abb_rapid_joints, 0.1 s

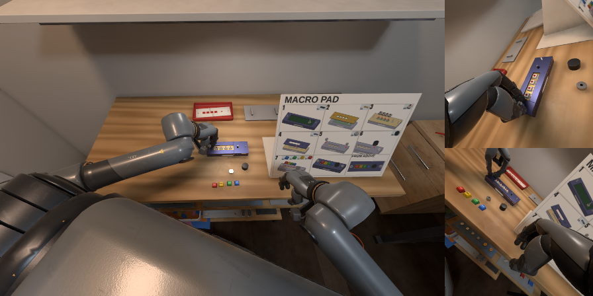R joints -5 45 -42 143 13 -75 28, 370 -101 53, -5 -3 -100, 85 52 -5, 31, tips 17 23 123, 26 71 125, 6 71 125, -13 40 67. L joints -6 58 -28 133 22 -60 39, 454 217 41, 0 0 -100, -97 25 0, 7, tips 17 -34 124, 24 -57 125, 6 -58 125, -13 -40 62. Torso joints 633. Head 22 56. Camera 116 26 596, 52 21 -83, 37 -93 0
T_ROB_R: MoveAbsJ [-5.2,44.6,-41.8,143.4,12.8,-74.6,28.5], vmax, fine, tool0;
T_ROB_R: g_MoveTo 31.3;
T_ROB_R: Set_thumb [16.7,22.8,123.4];
T_ROB_R: Set_index [25.7,70.6,124.6];
T_ROB_R: Set_middle [5.6,70.6,124.5];
T_ROB_R: Set_ring [-13.1,40.5,66.9];
T_ROB_L: MoveAbsJ [-5.9,57.7,-27.9,133.2,22.1,-60.4,39.0], vmax, fine, tool0;
T_ROB_L: g_MoveTo 7.0;
T_ROB_L: Set_thumb [17.0,-34.3,123.6];
T_ROB_L: Set_index [24.4,-57.3,124.7];
T_ROB_L: Set_middle [5.6,-58.1,125.2];
T_ROB_L: Set_ring [-13.2,-40.4,61.7];
Set_torso [633.3];
Set_head [21.9,56.0];

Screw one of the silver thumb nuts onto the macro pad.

T_ROB_R: g_MoveTo 31.2;
T_ROB_R: Set_thumb [16.8,23.4,123.9];
T_ROB_R: Set_index [25.7,70.2,124.6];
T_ROB_R: Set_middle [5.6,70.2,124.7];
T_ROB_R: Set_ring [-13.2,39.7,66.4];
T_ROB_L: MoveAbsJ [-5.3,60.2,-27.5,132.8,27.0,-57.2,34.2], vmax, fine, tool0;
T_ROB_L: g_MoveTo 0.0;
T_ROB_L: Set_thumb [17.9,-45.1,119.9];
T_ROB_L: Set_index [24.4,-52.4,122.6];
T_ROB_L: Set_middle [5.6,-52.1,122.2];
T_ROB_L: Set_ring [-13.2,-40.4,58.7];
